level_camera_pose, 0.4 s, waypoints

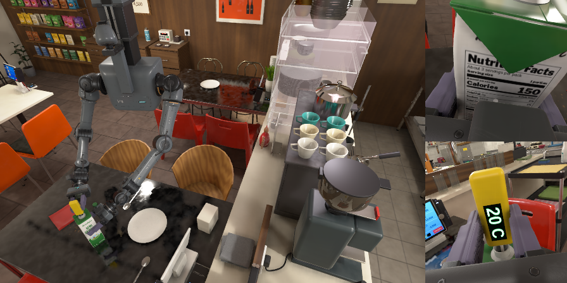R -657 936 670, 34 -1 -94, -94 -1 -34, 33. L -660 1083 657, -68 26 -68, -71 0 71, 72. Base. Camera 1212, -2 63 77, 100 3 0
R336734418534499406406499466033 L335771414432526432429500571072 B500500500

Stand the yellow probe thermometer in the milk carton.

R336735417534499406406499466027 L335771414432526432429500571067
